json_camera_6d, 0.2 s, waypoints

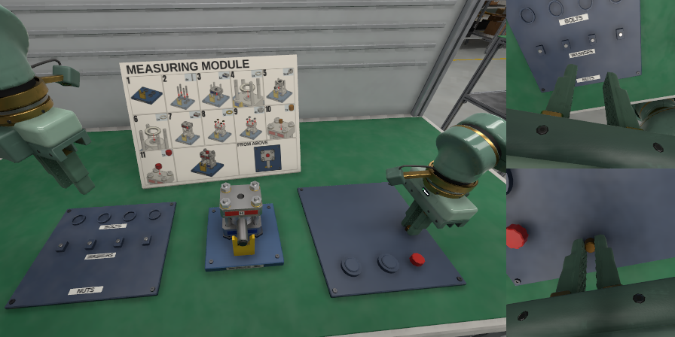R 332 120 486, 0 75 66, -8 -66 75, 11. L -277 21 361, 1 74 67, 94 22 -25, 30. Base. Camera 431, 0 -75 -67
{"right": {"position": [0.332, 0.120, 0.486], "rotation": [-0.996, 0.056, -0.062, -0.084, -0.661, 0.745], "gripper": 0.011}, "left": {"position": [-0.277, 0.021, 0.361], "rotation": [0.338, -0.630, 0.699, 0.941, 0.222, -0.255], "gripper": 0.030}, "base": [0.000, 0.000, 0.000]}

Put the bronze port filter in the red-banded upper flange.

{"right": {"position": [0.332, 0.115, 0.483], "rotation": [-0.996, 0.056, -0.062, -0.084, -0.662, 0.745], "gripper": 0.000}, "left": {"position": [-0.277, 0.021, 0.361], "rotation": [0.338, -0.630, 0.699, 0.941, 0.222, -0.255], "gripper": 0.030}, "base": [0.000, 0.000, 0.000]}
